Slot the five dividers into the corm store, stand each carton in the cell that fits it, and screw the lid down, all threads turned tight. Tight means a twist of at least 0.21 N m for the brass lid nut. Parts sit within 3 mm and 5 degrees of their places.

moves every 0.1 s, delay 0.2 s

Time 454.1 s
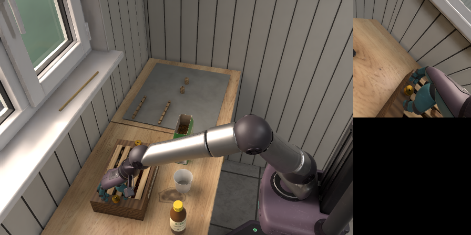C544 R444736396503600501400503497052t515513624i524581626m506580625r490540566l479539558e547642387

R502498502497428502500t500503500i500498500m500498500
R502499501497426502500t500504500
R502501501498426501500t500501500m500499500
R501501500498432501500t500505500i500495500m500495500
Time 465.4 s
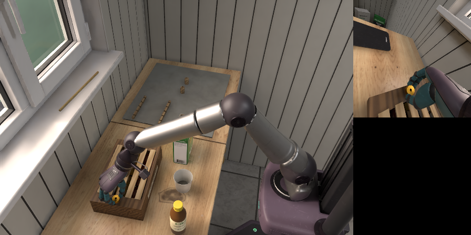C544 R444738396501600499413501451020t514529624i524563625m506565625r490543556l478542551e542643405

R501498500501531500500
R501498500501529500500
R501498500501528500500
R500498500501528500500t503512497
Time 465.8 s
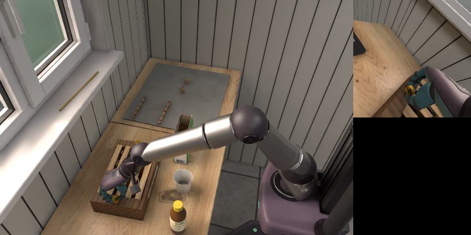C544 R444738396500600499400500494020t514529624i524563625m506565625r490543556l478542551e547641389

R501498500501529500500t503509498i499494499m500496499
R501498500500531500500t503508498i499495499e503534443
R501498500500535500500t503510498
R501498500500540500500i498494498
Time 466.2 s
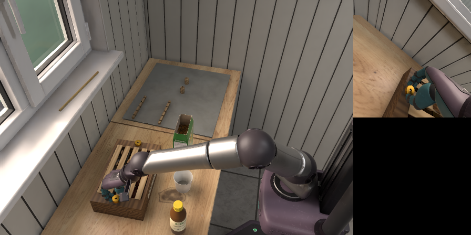C544 R444738396501600500404501527020t514529624i524563625m506565625r490543556l478542551e548647371

R502499500501546500500t502511497m500495498
R502499500501551500500t502513497i498493498
R502500500501553500500
R502500500501551500500t502512497m500494498
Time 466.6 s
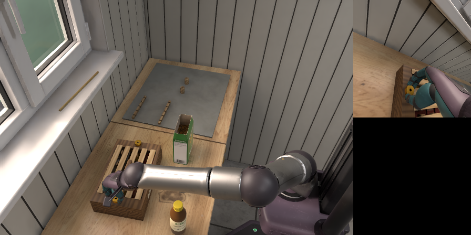C544 R444737396500600499424501565020t515529624i524564626m506565625r490543556l478542551e548662354

R502500501500548500500
R502499501500544500500
R502499502500540499500
R502500501500536499500
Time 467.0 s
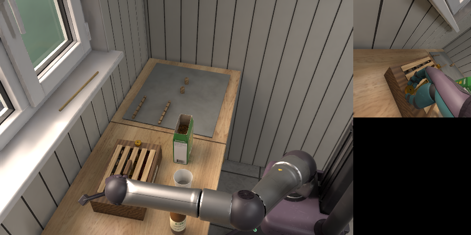C544 R444738395500600500473500596020t515530624i524564626m506565625r490543556l478542551e541678349

R502500501500533499500
R502499501499528500500
R502499501499518500500
hold
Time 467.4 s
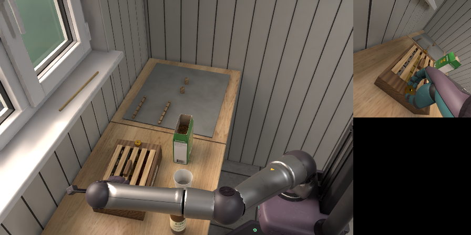C544 R444738395500600500512500599020t516530624i524564626m506565625r490543556l478542551e530686359

hold
hold
R502498501t500511497m500495498
R502497501500498500500t500505499i500497499m500498499
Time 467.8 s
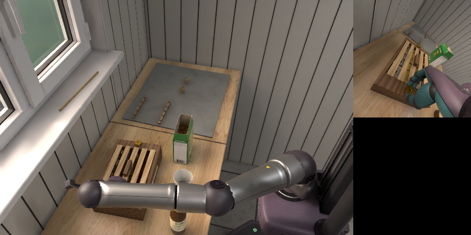C544 R444738395500600500532500595020t516530624i524564626m506565625r490543556l478542551e526688365

R502496501500486500500t500499500i500501500m500501500e512495482
R503495501500470500500t500498500i500503500m500503500e527487464
R503495500500451500500t500496500i500505500m500505500e542475453
R503496501500438500500t499488499i500513499m500512500r500498502l500499501e550463457
